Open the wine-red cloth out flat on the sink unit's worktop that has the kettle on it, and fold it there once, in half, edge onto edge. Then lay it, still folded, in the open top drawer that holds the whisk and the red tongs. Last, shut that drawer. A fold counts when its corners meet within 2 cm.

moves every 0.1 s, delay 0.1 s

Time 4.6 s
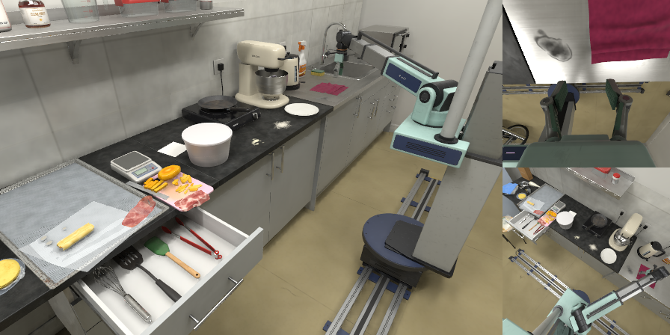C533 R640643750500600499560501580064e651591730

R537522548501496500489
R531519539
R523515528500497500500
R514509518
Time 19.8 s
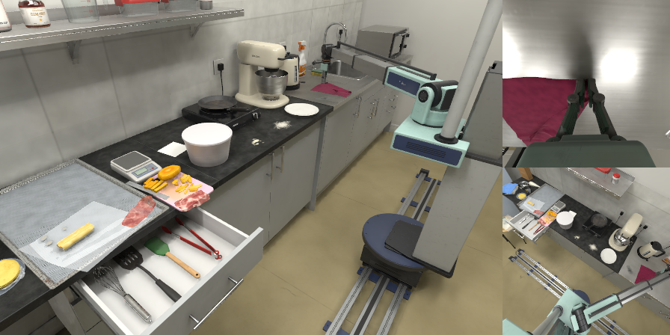C533 R631673817500600500555500584004e639616793

hold
R498502498
hold
hold
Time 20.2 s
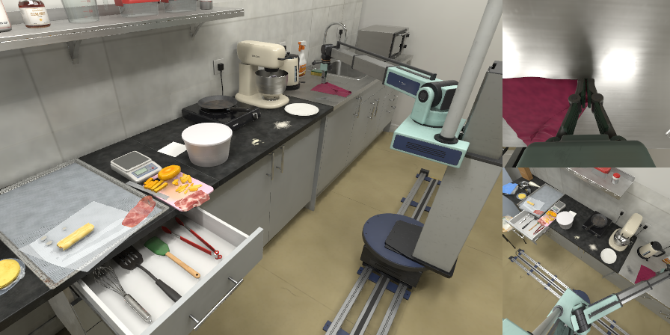C533 R631673816500600501555499584002e638616792

hold
hold
R498494498
R495484496
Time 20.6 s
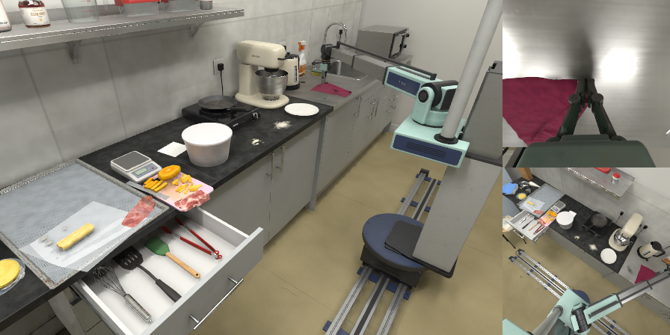C533 R630673816500600501555499584002e638616792

R492470492
R489461488
R484460480
R479464473
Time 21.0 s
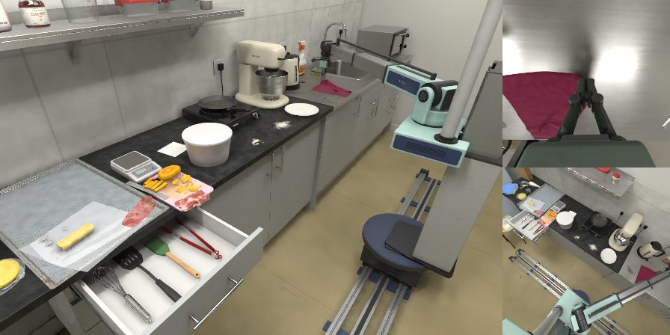C533 R628665814500600501555499584002e636609790

R475471466
R474479462
R473488459
R472496457
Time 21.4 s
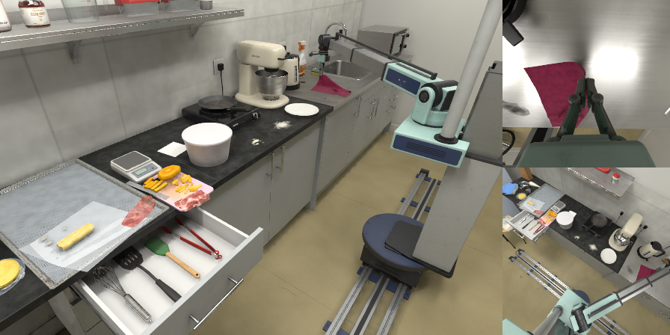C533 R621655804500600501555499584002e630600780

R473506458
R474515460
R478522465
R481525470
